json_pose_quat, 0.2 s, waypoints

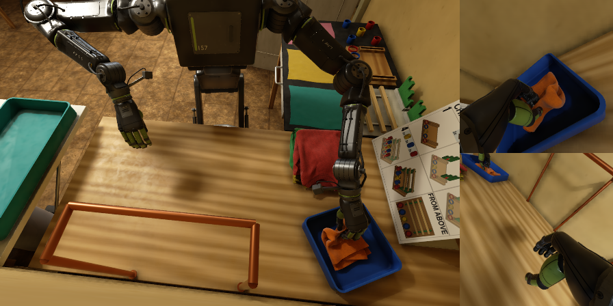R 346 -258 153, 6 11 -99, 96 28 8, 50, tips 15 14 124, 21 79 125, 4 80 125, -13 80 121, -27 82 110. L 669 388 36, 14 4 -99, -96 -24 -15, 4, tips 17 -43 122, 21 -62 125, 4 -60 126, -13 -54 121, -28 -56 110. Base. Camera 825 11 812, -52 3 -86, 5 100 0
{"right": {"position": [0.346, -0.258, 0.153], "rotation": [0.010, -0.596, -0.801, -0.060], "gripper": 0.050, "thumb": [0.015, 0.014, 0.124], "index": [0.021, 0.079, 0.125], "middle": [0.004, 0.080, 0.125], "ring": [-0.013, 0.080, 0.121], "little": [-0.027, 0.082, 0.110]}, "left": {"position": [0.669, 0.388, 0.036], "rotation": [0.058, -0.787, 0.613, -0.044], "gripper": 0.004, "thumb": [0.017, -0.043, 0.122], "index": [0.021, -0.062, 0.125], "middle": [0.004, -0.060, 0.126], "ring": [-0.013, -0.054, 0.121], "little": [-0.028, -0.056, 0.110]}, "base": [0.000, 0.000, 0.000]}

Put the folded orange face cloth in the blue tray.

{"right": {"rotation": [0.010, -0.596, -0.801, -0.061], "little": [-0.027, 0.082, 0.109]}, "left": {"position": [0.666, 0.386, 0.038], "rotation": [0.054, -0.787, 0.613, -0.042], "gripper": 0.000, "thumb": [0.019, -0.066, 0.110], "index": [0.020, -0.044, 0.119], "middle": [0.004, -0.051, 0.121]}}
